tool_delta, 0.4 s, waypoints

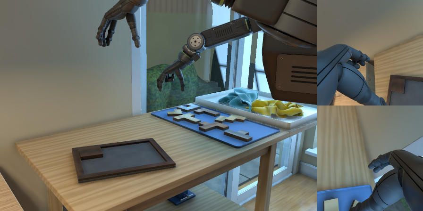R 53 261 1166, 1 100 -1, -100 1 4, 76, tips 13 -5 104, 20 83 105, 5 84 105, -8 34 56, -18 33 50. L -97 60 814, 0 100 0, 88 0 -47, 81, tips 13 10 103, 18 -89 104, 3 -90 105, -11 -90 102, -24 -88 86. Base. Camera 1204, 0 27 96, 100 -1 0

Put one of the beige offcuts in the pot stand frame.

R442479585499498493501t500500500i500500500m500500500r500500500l500500500 L500500500 B500500500
